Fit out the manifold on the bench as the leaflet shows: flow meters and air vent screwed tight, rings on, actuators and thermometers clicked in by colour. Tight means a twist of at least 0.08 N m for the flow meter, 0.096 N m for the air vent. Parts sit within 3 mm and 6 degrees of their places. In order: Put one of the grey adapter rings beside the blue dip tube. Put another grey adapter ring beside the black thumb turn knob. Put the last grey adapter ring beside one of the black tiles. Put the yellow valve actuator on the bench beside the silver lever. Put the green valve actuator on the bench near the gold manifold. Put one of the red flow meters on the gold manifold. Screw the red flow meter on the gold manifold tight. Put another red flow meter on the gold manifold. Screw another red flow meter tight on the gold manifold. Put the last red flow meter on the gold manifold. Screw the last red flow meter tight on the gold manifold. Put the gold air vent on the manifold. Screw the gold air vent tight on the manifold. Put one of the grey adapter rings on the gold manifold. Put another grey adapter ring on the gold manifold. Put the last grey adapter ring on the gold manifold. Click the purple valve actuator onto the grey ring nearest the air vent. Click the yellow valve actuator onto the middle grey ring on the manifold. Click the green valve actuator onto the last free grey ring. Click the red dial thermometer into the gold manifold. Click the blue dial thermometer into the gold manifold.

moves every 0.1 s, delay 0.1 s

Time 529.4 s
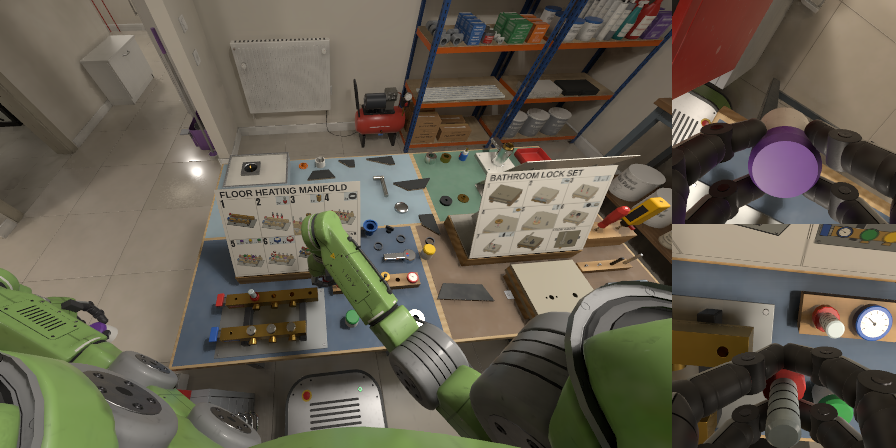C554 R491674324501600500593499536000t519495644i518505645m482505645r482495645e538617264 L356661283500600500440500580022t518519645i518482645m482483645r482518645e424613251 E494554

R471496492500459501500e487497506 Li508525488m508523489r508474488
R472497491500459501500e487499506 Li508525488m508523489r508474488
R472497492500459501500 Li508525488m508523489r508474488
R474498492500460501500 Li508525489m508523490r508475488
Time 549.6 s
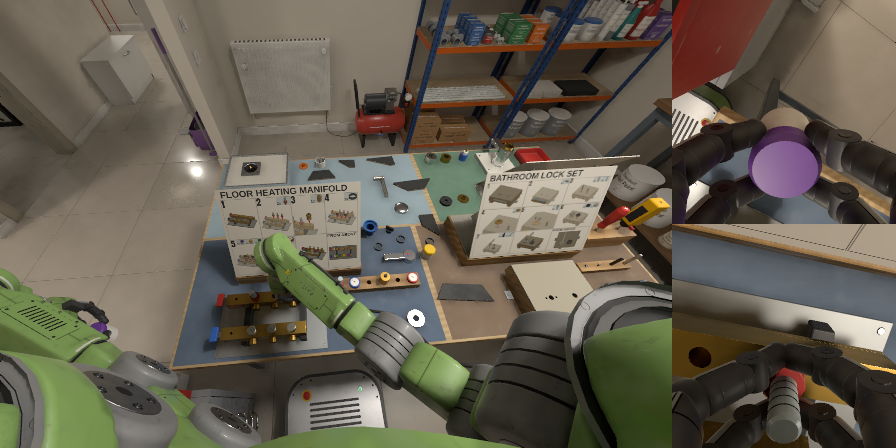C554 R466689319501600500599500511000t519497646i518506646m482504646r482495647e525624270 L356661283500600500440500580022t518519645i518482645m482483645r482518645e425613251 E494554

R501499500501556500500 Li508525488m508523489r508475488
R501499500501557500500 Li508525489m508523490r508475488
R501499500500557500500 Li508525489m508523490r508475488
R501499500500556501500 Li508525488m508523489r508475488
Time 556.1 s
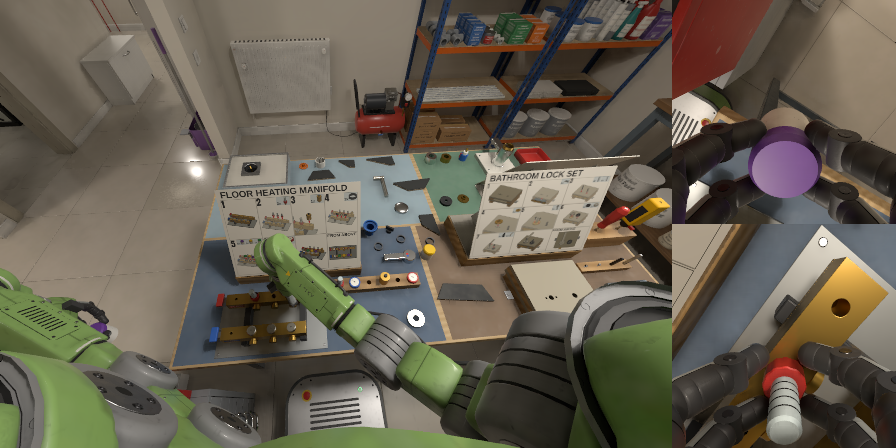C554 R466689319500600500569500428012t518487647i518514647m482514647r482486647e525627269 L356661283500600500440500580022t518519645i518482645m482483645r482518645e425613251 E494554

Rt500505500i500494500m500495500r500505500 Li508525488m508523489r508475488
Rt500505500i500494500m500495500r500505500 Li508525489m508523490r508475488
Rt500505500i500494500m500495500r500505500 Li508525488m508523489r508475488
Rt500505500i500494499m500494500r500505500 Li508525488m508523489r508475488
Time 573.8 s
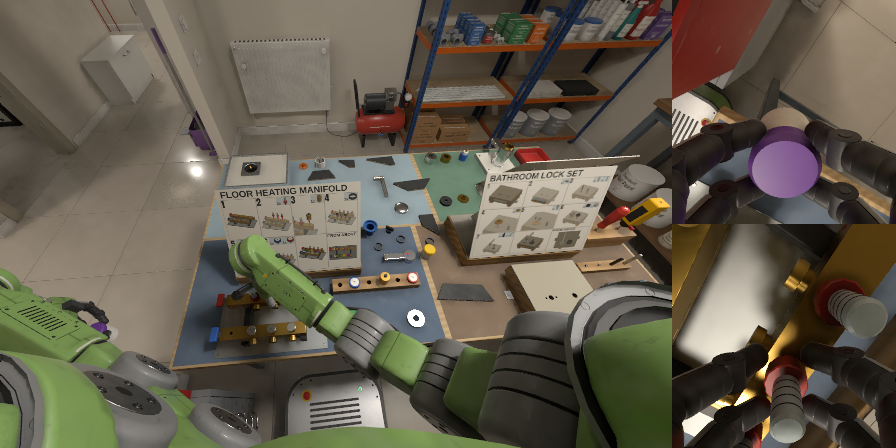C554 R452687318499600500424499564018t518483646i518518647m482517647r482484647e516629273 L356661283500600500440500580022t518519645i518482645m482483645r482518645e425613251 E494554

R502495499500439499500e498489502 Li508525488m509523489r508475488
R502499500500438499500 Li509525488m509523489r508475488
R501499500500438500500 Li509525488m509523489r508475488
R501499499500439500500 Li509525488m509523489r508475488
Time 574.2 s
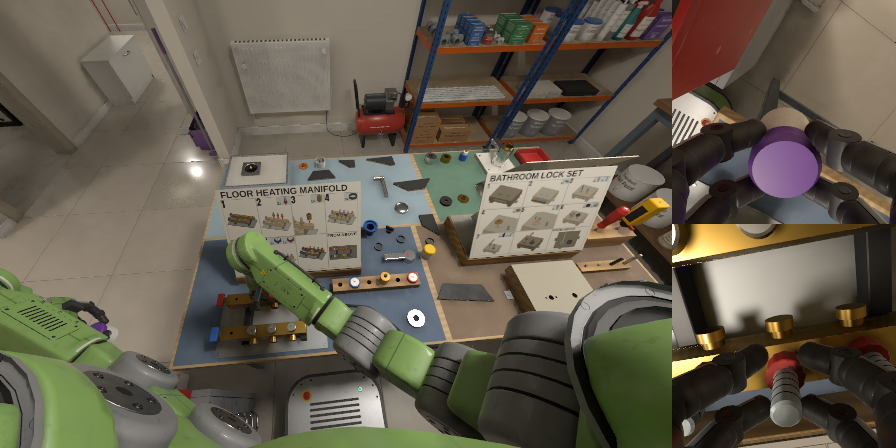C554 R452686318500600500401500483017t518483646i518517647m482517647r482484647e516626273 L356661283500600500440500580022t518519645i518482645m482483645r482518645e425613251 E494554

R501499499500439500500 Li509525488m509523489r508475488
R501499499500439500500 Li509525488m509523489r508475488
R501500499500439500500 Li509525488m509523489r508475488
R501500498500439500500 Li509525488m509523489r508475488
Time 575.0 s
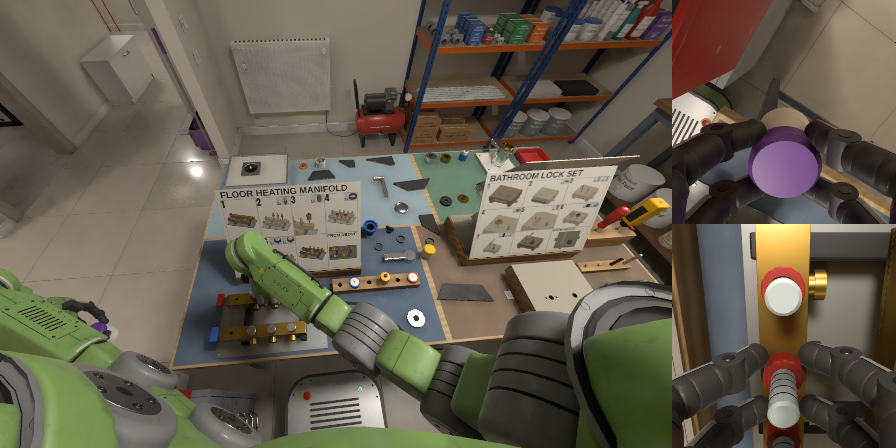C554 R452686318501600499533499406017t518483646i518517647m482517647r482484647e515621273 L356661283500600500440500580022t518519645i518482645m482483645r482518645e425613251 E494554

R502499499500439501500 Li509525488m509523489r509475488
R502499499501439500500 Li509525488m509523489r509475488
R501499499501439500500 Li509525488m509523489r509475488
R501500500501439500500 Li509525488m509523489r509475488
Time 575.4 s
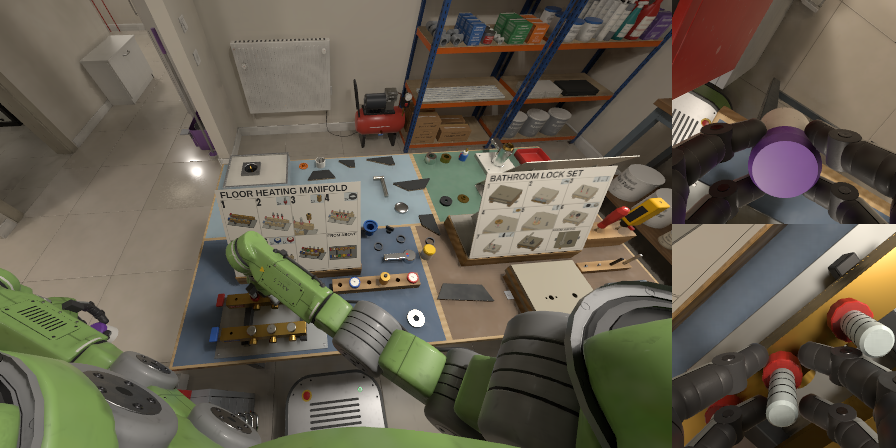C554 R452685318500600501594500465017t518483646i518516646m482517647r482484647e515618273 L356661283500600500440500580022t518519645i518482645m482483645r482518645e425613251 E494554

R502500500500439500500 Li509525488m509523489r509475488
R502499500500439500500 Li509525488m509523489r509475488
R501499499500439500500e499489501 Li509525488m509523489r509475488
R501499499500439500500 Li509525488m509523489r509475488
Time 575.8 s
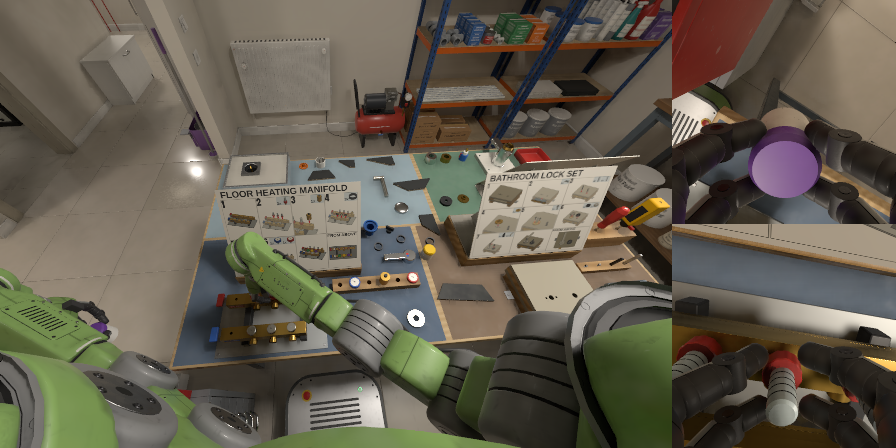C554 R452686318500600500587500548017t518483646i518516646m482515646r482484647e515615273 L356661283500600500440500580022t518519645i518482645m482483645r482518645e425613251 E494554

R502502499500439500500 Li509525488m509523489r509475488
R501506499500439500500 Li509525488m509523489r509475488
R501509499500447500500 Li509525488m509523489r509475488
R501505499500470500500 Li509525488m509523489r509475488
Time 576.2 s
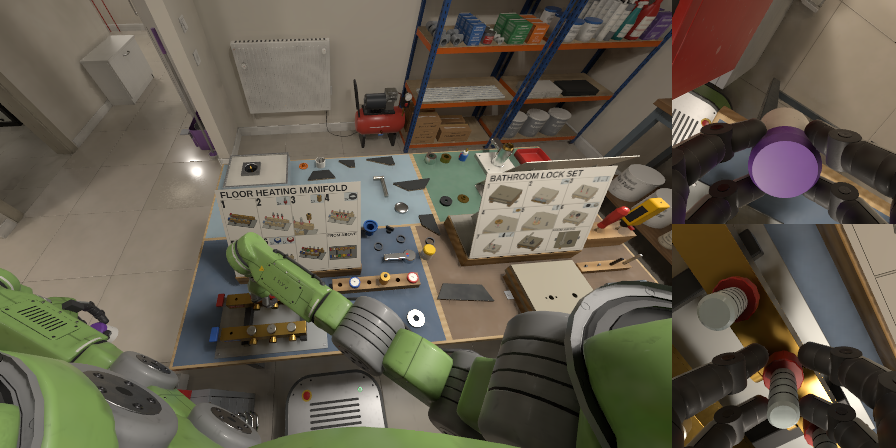C554 R452687318500600501520499598017t518483646i518516646m482517647r482484647e515613273 L356661283500600500440500580022t518519645i518482645m482483645r482518645e425613251 E494554

Li509525488m509523489r509475488
Li509525488m509523489r509475488
Li509525488m509523489r509475488
Rt500504500i500496500m500495500r500505500 Li509525488m509523489r509475488
Li509525488m509523489r509475488
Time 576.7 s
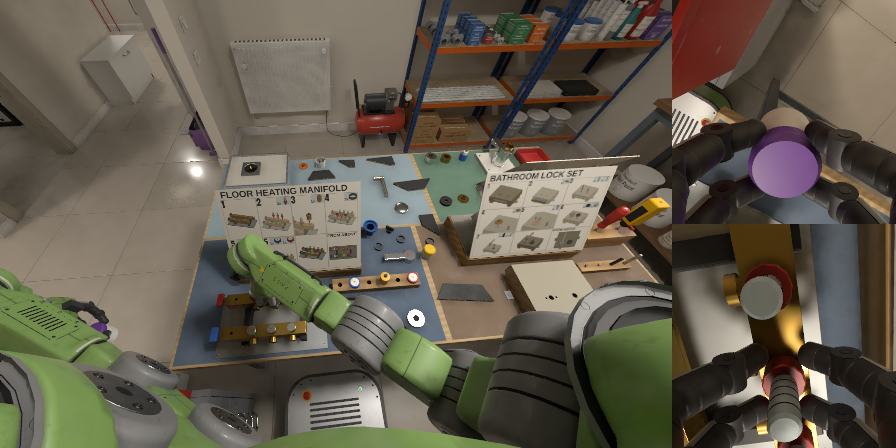C554 R452688318500600501503499600017t518483646i518516646m482517647r482484647e515613273 L356661283500600500440500580022t518519645i518482645m482483645r482518645e425613251 E494554

Rt500504500i500495500m500495500r500505500 Li509525488m509523489r509475488
Rt500504500i500495500m500495500r500506500 Li509525488m509523489r509475488
Rt500504500i500495500m500495500r500505500 Li509525488m509523489r509475488
Rt500504500i500495500m500495500r500506500 Li509525488m509523489r509475488
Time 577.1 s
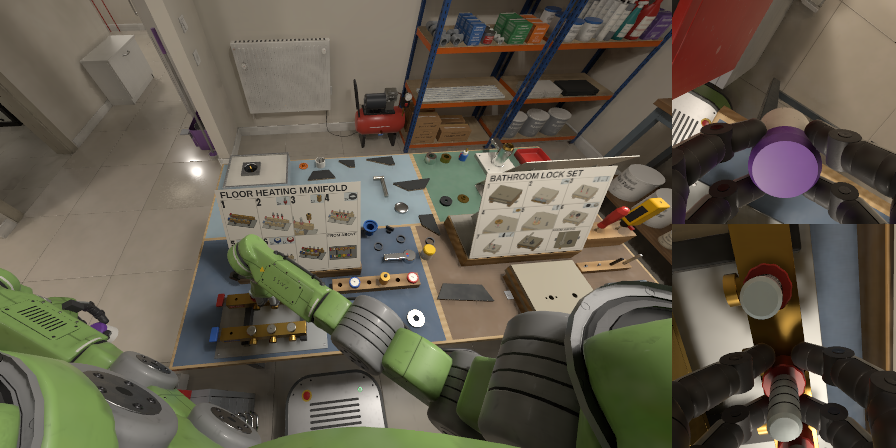C554 R452688318500600501504499600007t518489646i518511647m482511647r482490647e515613273 L356661283500600500440500580022t518519645i518482645m482483645r482518645e425613251 E494554

R501499499500508501500t500499500i500498500m500494500r500505500 Li509525488m509523489r509475488
R501500499500529501500t500508496i500488494m500488494r500512494 Li509525488m509523489r509475488
R502500499500547500500t500517491i500476486m500476486r500524486 Li509525488m509523489r509475488
R501500499500555500500t500526485i500465477m500465475r500535475 Li509525488m509523489r509475488
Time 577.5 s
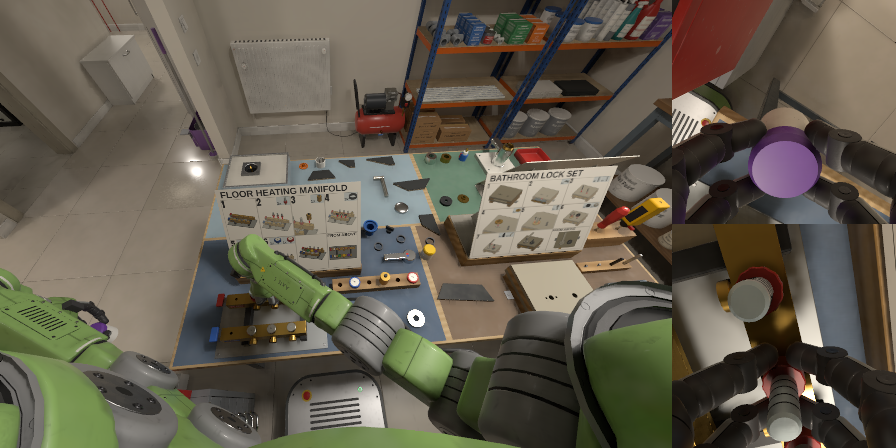C554 R452688318500600501529500596000t518492646i518507646m482506647r482494646e515614273 L356661283500600500440500580022t518519645i518482645m482483645r482518645e425613251 E494554

R501499499500557500500t500528482i500462471m500460469r500540468 Li509525488m509523489r509475488
R502498499500557500500t500529480i500460467m500458465r500542464 Li509525488m509523489r509475488
R501498499500556500500r500542465 Li509525488m509523489r509475488
R501498499500557500500 Li509525488m509523489r509475488
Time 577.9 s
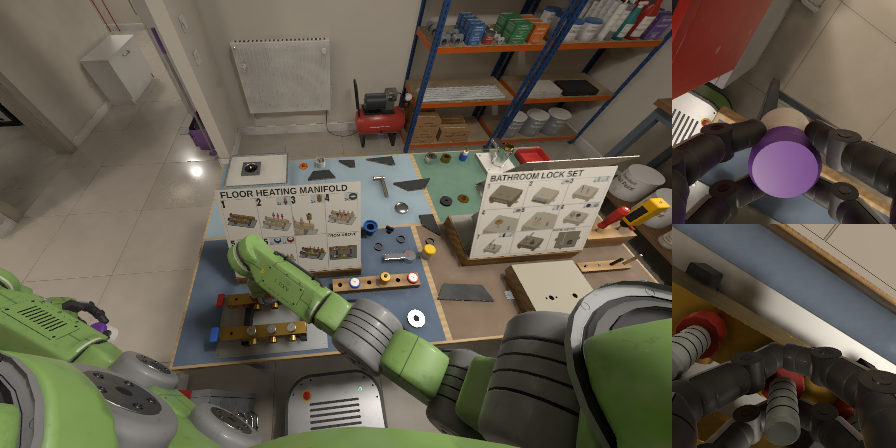C554 R453689318501600500589499545000t519495644i518504644m482505645r482496645e515617273 L356661283500600500440500580022t518519645i518482645m482483645r482518645e425613251 E494554

R501498499500557500500i500461468 Li509525488m509523489r509475488
R501498499501557500500e500504500 Li509525488m509523489r509475488
R501498499501556500500 Li509525488m509523489r509475488
R501498499500556500500 Li509525488m509523489r509475488
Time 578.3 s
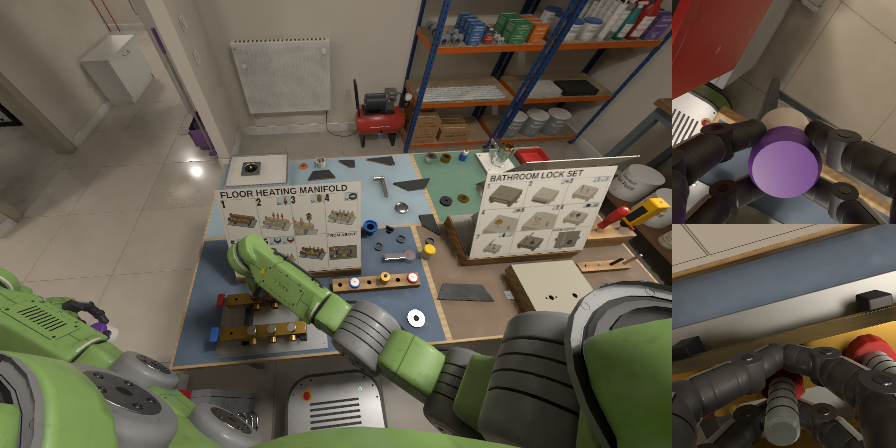C554 R452689317501600500594499467000t519495644i518504644m482505645r482496645e515620273 L356661283500600500440500580022t518519645i518482645m482483645r482518645e425613251 E494554

R501498500500557501500 Li509525488m509523489r509475488
R501498500500557500500 Li509525488m509523489r509475488
R502498500500557500500 Li509525488m509523489r509475488
R502498500500557500500 Li509525488m509523489r509475488
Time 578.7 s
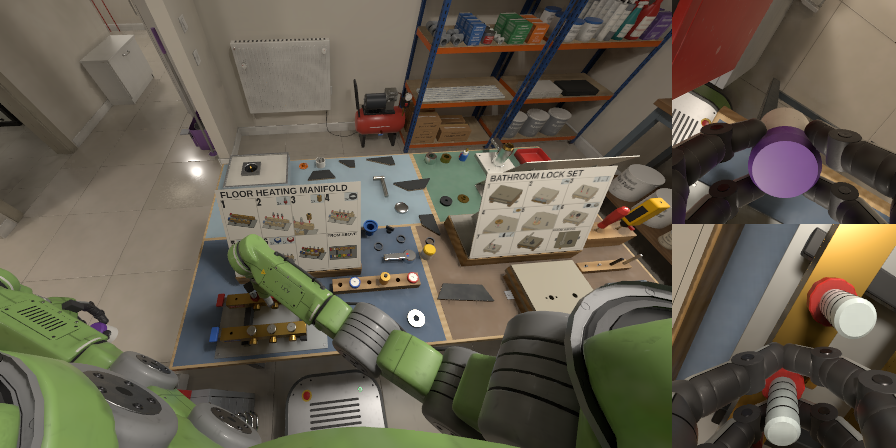C554 R452689318501600499541499409000t519495644i518504644m482505645r482496645e515623273 L356661283500600500440500580022t518519645i518482645m482483645r482518645e425613251 E494554

R502498500501557500500 Li509525488m509523489r509475488
R502498500500556500500 Li509525488m509523489r509475488
R502498500500556500500e499501501 Li509525488m509523489r509475488
R502498500500557500500 Li509525488m509523489r509475488
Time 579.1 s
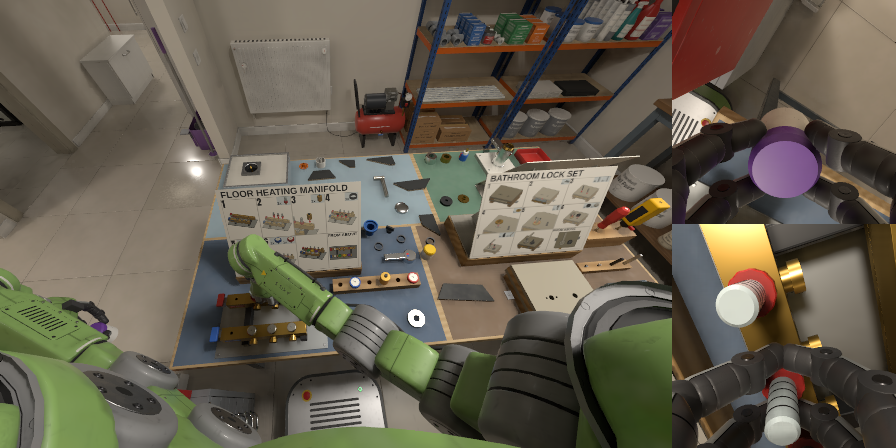C554 R452689318500600499463499407000t519495644i518504644m482505645r482496645e516625273 L356661283500600500440500580022t518519645i518482645m482483645r482518645e425613251 E494554

R502499499500557500500r500541465 Li509525488m509523489r509475488
R502498499500557500500 Li509525488m509523489r509475488
R503498499500557500500 Li509525488m509523489r509475488
R503499499500557500500 Li509525488m509523489r509475488
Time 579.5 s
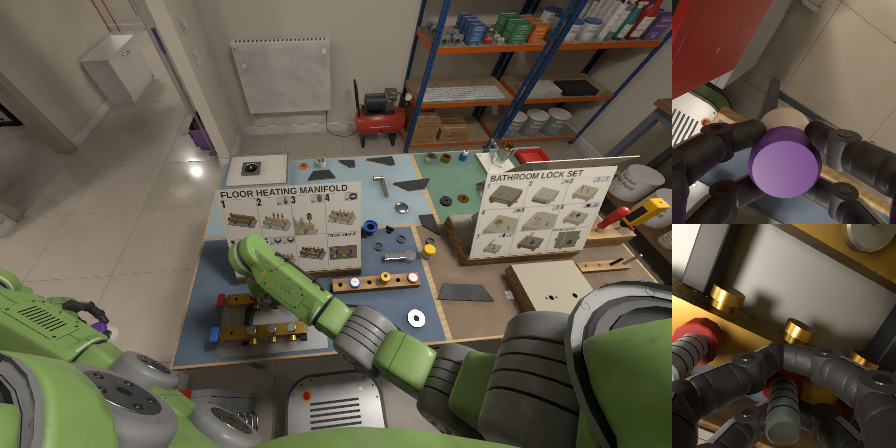C554 R452689318500600500407500463000t519495644i518504644m482505645r482496645e516627273 L356661283500600500440500580022t518519645i518482645m482483645r482518645e425613251 E494554

R502498499500556500500 Li509525488m509523489r509475488
R502498499500557500500 Li509525488m509523489r509475488
R502499499500557500500 Li509525488m509523489r509475488
R502498499500557500500 Li509525488m509523489r509475488
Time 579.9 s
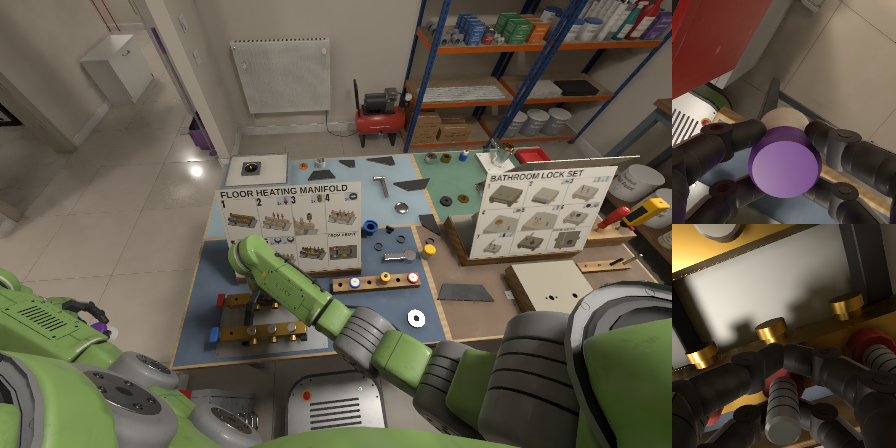C554 R452689318500600500409500541000t519495644i518504644m482505645r482496645e516629273 L356661283500600500440500580022t518519645i518482645m482483645r482518645e425613251 E494554

R502498499500548500500 Li509525488m509523489r509475488
R502498499500527501500 Li509525488m509523489r509475488
R502498498500509501500 Li509525488m509523489r509475488
Li509525488m509523489r509475488
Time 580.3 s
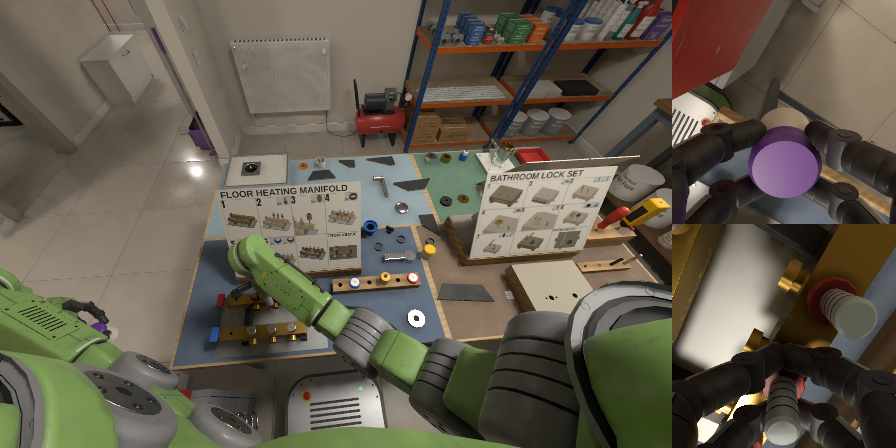C554 R452689318499600500443500582000t519495644i518504644m482505645r482496645e516630273 L356661283500600500440500580022t518519645i518482645m482483645r482518645e425613251 E494554

Li509525488m509523489r509475488
Rt499526482i500462470m500460468r500539468 Li509525488m509523489r509475488
Rt499515491i500476485m500474483r500525483 Li509525488m509523489r509475488
Rt499498500i500499498m500498497r500501497 Li509525488m509523489r509475488
Rt499489502i500512502m500511501r500488501 Li509525488m509523489r509475488
Rt499489502r500488501 Li509525488m509523489r509475488
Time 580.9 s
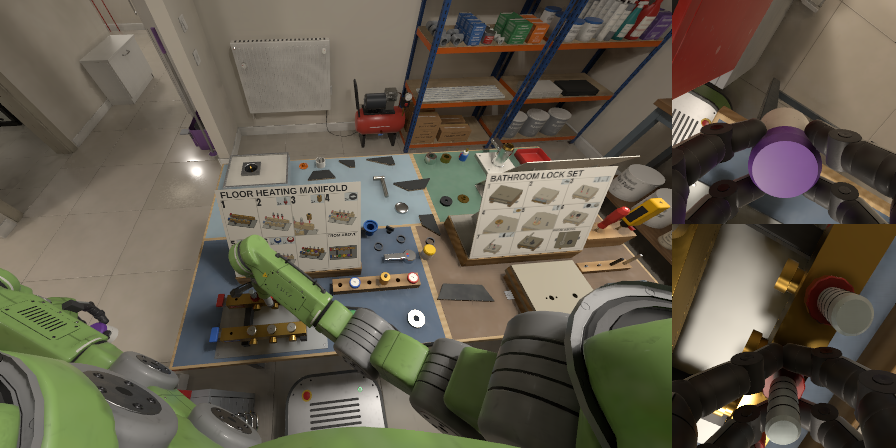C554 R452689318499600500444500583000t519493645i518505644m482506645r482495645e516630273 L356661283500600500440500580022t518519645i518482645m482483645r482518645e425613250 E494554

Ri500512502m500510502r500489502 Li509525488m509523489r509475488
R502500499t500496501 Li509525488m509523489r509475488
Ri500502501 Li509525488m509523489r509475488
R501498500500491500500m500501500 Li509525488m509523489r509475488
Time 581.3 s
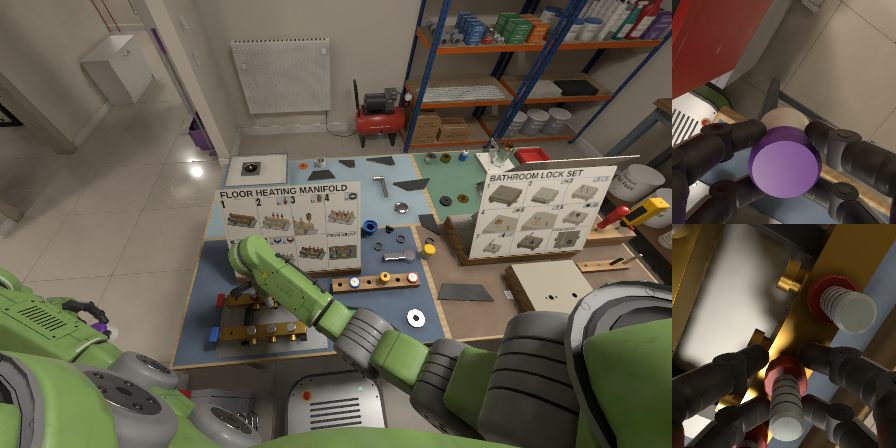C554 R452689318499600500444500583018t518483646i518518646m482517647r482484646e516630273 L356661283500600500440500580022t518519645i518482645m482483645r482518645e425613251 E494554

R501492499500469500500i500499500 Li509525488m509523489r509475488
R501489499500449500500 Li509525488m509523489r509475488
R501491498500441500500e498489501 Li509525488m509523489r509475488
R501495499500439500500 Li509525488m509523489r509475488
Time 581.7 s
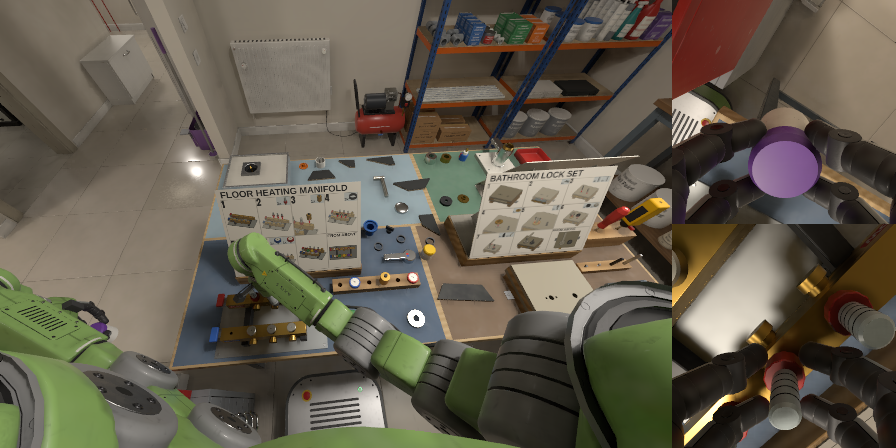C554 R452686317499600499411500546017t518483647i518516647m482517647r482483646e516628273 L356661283500600500440500580022t518519645i518482645m482483645r482518645e425613251 E494554

R502498500500438500500r500499500 Li509525488m509523489r509475488
R502499500500438500500 Li509525488m509523489r509475488
R501500499500439500500 Li509525488m509523489r509475488
R501500499501439500500 Li509525488m509523489r509475488
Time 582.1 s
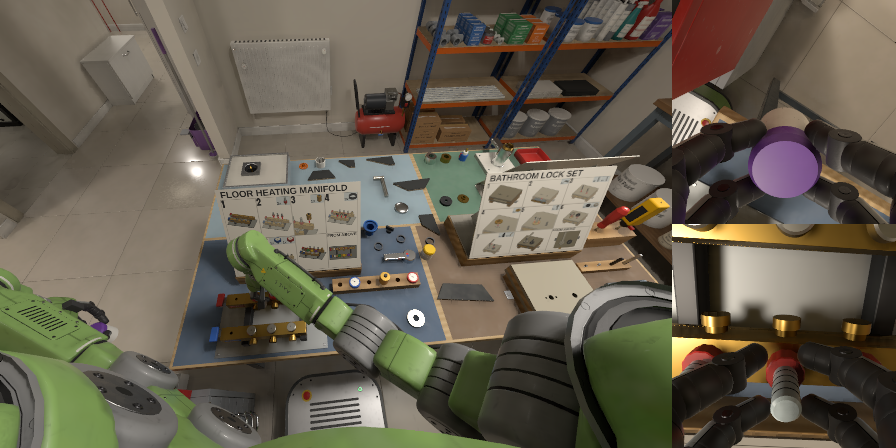C554 R452685318500600499408499461017t518483647i518516646m482517647r482484646e515625273 L356661283500600500440500580022t518519645i518482645m482483645r482518645e425613251 E494554

R501499499501439500500 Li509525488m509523489r509475488
R501499498500439500500 Li509525488m509523489r509475488
R501499499500438500500 Li509525488m509523489r509475488
R501499499500439500500e499490501 Li509525488m509523489r509475488
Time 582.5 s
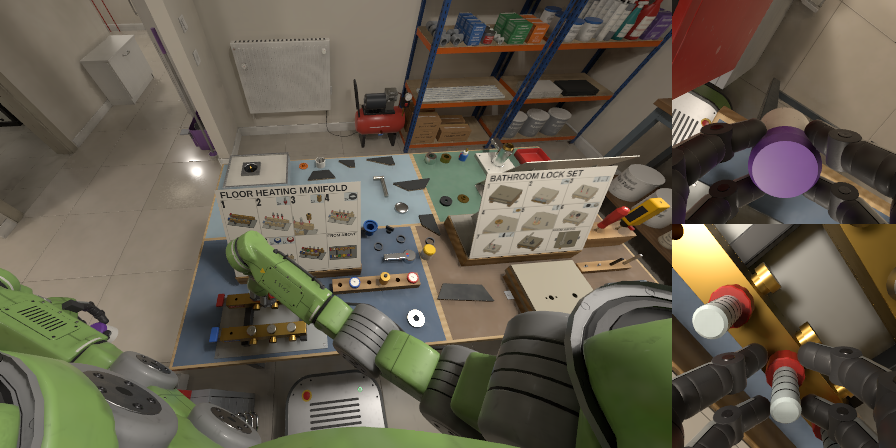C554 R452685318500600499470499405017t518483647i518516646m482517647r482484646e515623273 L356661283500600500440500580022t518519645i518482645m482483645r482518645e425613251 E494554

R501499499500439500500 Li509525488m509523489r509475488
R501499499500439500500m500499500 Li509525488m509523489r509475488
R501499499500439500500 Li509525488m509523489r509475488
R501499499501439500500 Li509525488m509523489r509475488
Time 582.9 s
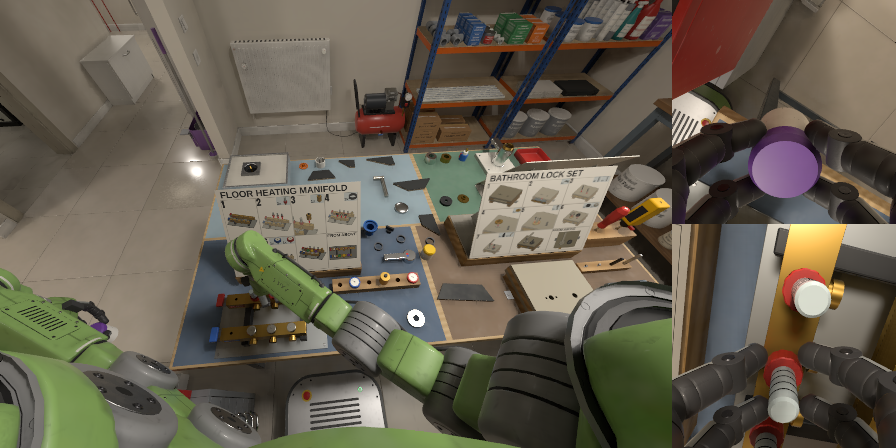C554 R452685318501600499554499416018t518483647i518516646m482517647r482484646e515619273 L356661283500600500440500580022t518519645i518482645m482483645r482518645e425613251 E494554

R501499499500439501500 Li509525488m509523489r509475488
R502499499500439500500 Li509525488m509523489r509475488
R502499499500439500500 Li509525488m509523489r509475488
R501500499500439500500e500490500 Li509525488m509523489r509475488
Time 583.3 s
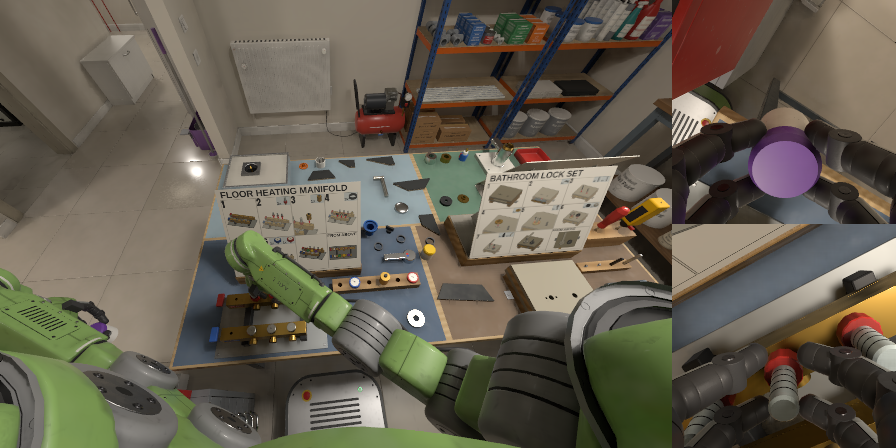C554 R452685318501600500599499486017t518483647i518516646m482516647r482484646e515617273 L356661283500600500440500580022t518519645i518482645m482483645r482518645e425613251 E494554

R501499500500439501500 Li509525488m509523489r509475488
R501500499500438501500 Li509525488m509523489r509475488
R501501499500439500500 Li509525488m509523489r509475488
R502504499500439500500m500501500 Li509525488m509523489r509475488
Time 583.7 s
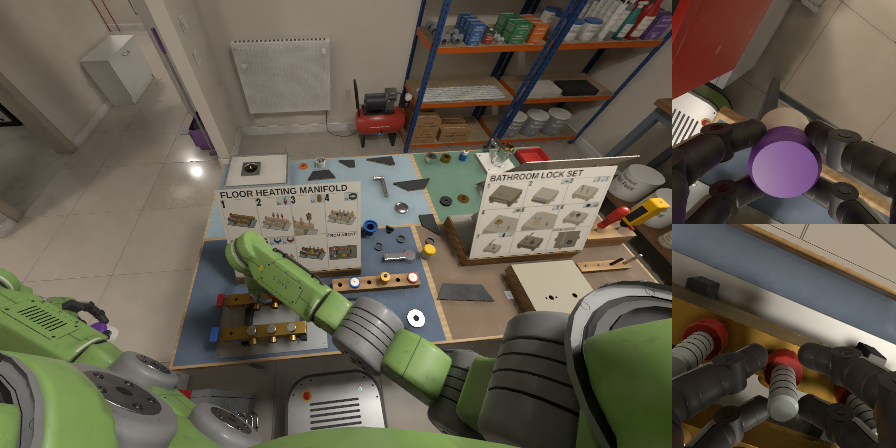C554 R452686318500600500574500568017t518483647i518516646m482516647r482484646e515614273 L356661283500600500440500580022t518519645i518482645m482483645r482518645e425613251 E494554

R501507499500439500500 Li509525488m509523489r509475488
R502510499500448500500 Li509525488m509523489r509475488
R501506499500470501500 Li509525488m509523489r509475488
Li509525488m509523489r509475488
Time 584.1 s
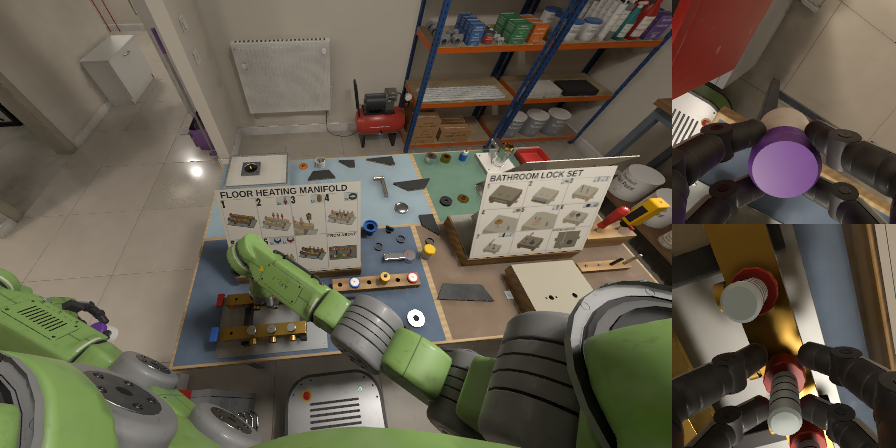C554 R452689318500600500506500600018t518483647i518516646m482516647r482484646e515613274 L356661283500600500440500580022t518519645i518482645m482483645r482518645e425613251 E494554

Li509525488m509523489r509475488
Li509525488m509523489r509475488
Rt500505500i500496500m500496500r500504500 Li509525488m509523489r509475488
Rm500495500 Li509525488m509523489r509475488
Rt500505500i500495500 Li509525488m509523489r509475488
